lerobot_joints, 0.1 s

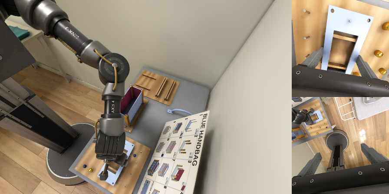R joints 136 27 -95 137 -68 39 -154, 336 -154 516, 0 0 -100, 0 -100 0, 110. L joints 64 8 -102 67 -65 -18 64, 503 95 23, 1 0 -100, -99 -12 -1, 89. Torso joints 860. Camera 676 56 735, -29 50 -82, 85 53 2
{"right_j1.pos": 136.2, "right_j2.pos": 26.9, "right_j3.pos": -94.9, "right_j4.pos": 136.7, "right_j5.pos": -68.2, "right_j6.pos": 39.4, "right_j7.pos": -154.1, "right_grip.pos": 100, "left_j1.pos": 63.8, "left_j2.pos": 8.4, "left_j3.pos": -101.5, "left_j4.pos": 66.8, "left_j5.pos": -65.3, "left_j6.pos": -18.0, "left_j7.pos": 63.8, "left_grip.pos": 81, "t1.pos": 859.8}

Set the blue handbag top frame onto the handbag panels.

{"right_j1.pos": 136.3, "right_j2.pos": 26.9, "right_j3.pos": -94.9, "right_j4.pos": 136.7, "right_j5.pos": -68.2, "right_j6.pos": 39.5, "right_j7.pos": -154.1, "right_grip.pos": 100, "left_j1.pos": 63.9, "left_j2.pos": 8.4, "left_j3.pos": -101.5, "left_j4.pos": 67.0, "left_j5.pos": -65.5, "left_j6.pos": -18.1, "left_j7.pos": 64.0, "left_grip.pos": 72, "t1.pos": 859.8}
